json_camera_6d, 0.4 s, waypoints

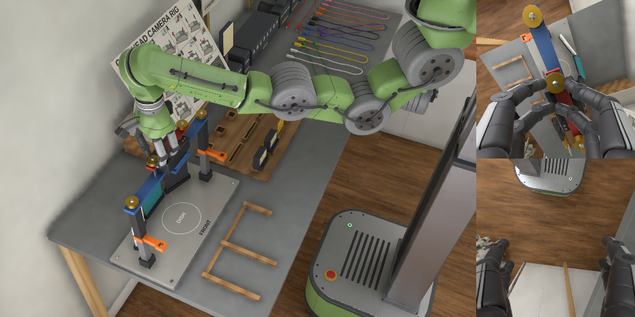R 619 -250 1681, 0 68 73, -96 -19 18, 126, tips 18 -74 147, 18 74 147, -18 74 147, -18 -74 147. L -184 -10 1110, 0 68 74, -67 -55 50, 22, tips 19 18 146, 18 -20 146, -18 -5 141, -18 5 141. Base. Camera 1133, 0 -68 -73
{"right": {"position": [0.619, -0.250, 1.681], "rotation": [-0.264, 0.708, -0.655, -0.965, -0.193, 0.179], "gripper": 0.126, "thumb": [0.018, -0.074, 0.147], "index": [0.018, 0.074, 0.147], "middle": [-0.018, 0.074, 0.147], "ring": [-0.018, -0.074, 0.147]}, "left": {"position": [-0.184, -0.010, 1.110], "rotation": [-0.741, 0.493, -0.455, -0.671, -0.548, 0.499], "gripper": 0.022, "thumb": [0.019, 0.018, 0.146], "index": [0.018, -0.020, 0.146], "middle": [-0.018, -0.005, 0.141], "ring": [-0.018, 0.005, 0.141]}, "base": [0.000, 0.000, 0.000]}

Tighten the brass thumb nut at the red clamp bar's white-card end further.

{"right": {"position": [0.619, -0.250, 1.681], "rotation": [-0.264, 0.707, -0.656, -0.965, -0.194, 0.179], "gripper": 0.126, "thumb": [0.018, -0.074, 0.147], "index": [0.018, 0.074, 0.147], "middle": [-0.018, 0.074, 0.147], "ring": [-0.018, -0.074, 0.147]}, "left": {"position": [-0.183, -0.010, 1.108], "rotation": [-0.781, 0.460, -0.422, -0.625, -0.577, 0.527], "gripper": 0.007, "thumb": [0.019, -0.004, 0.136], "index": [0.018, 0.012, 0.131], "middle": [-0.018, 0.011, 0.133], "ring": [-0.018, -0.012, 0.133]}, "base": [0.000, -0.001, 0.000]}
